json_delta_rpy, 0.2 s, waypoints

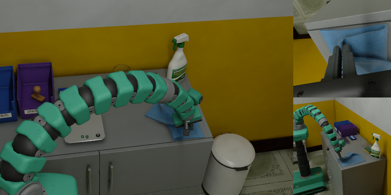R 372 -689 64, 21 -33 -92, 5 94 -33, 4. Camera -770 -154 1394, 70 -20 -69, -21 -98 8

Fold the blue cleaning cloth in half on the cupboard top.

{"arm": {"position": {"x": 0.3, "y": -27.7, "z": -16.6}, "rotation": {"roll": 0.7, "pitch": -0.2, "yaw": 0.4}, "grip": 0.00}}
